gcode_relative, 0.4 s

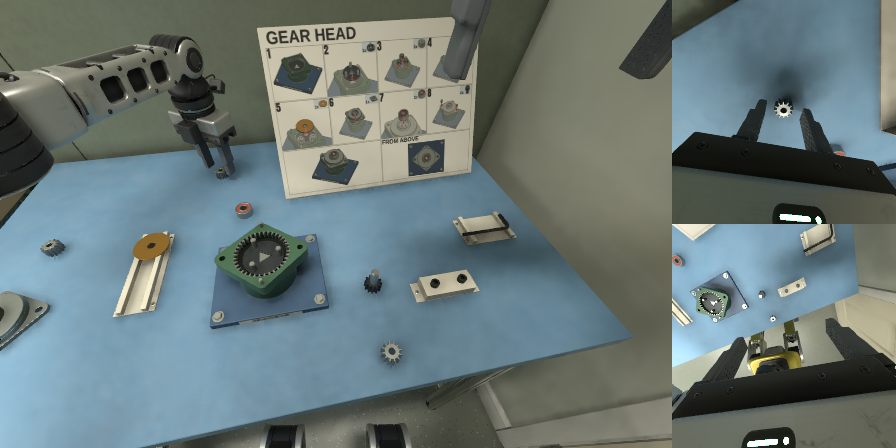R 311 -140 333, 0 0 -100, 0 -100 0, 110. L 610 252 31, 0 0 -100, -42 -91 0, 48. Base. Camera 118 -1 390, 66 0 -75, -1 -100 0

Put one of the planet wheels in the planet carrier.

T2 G91 G1 X0.3 Y-0.5 Z-9.0
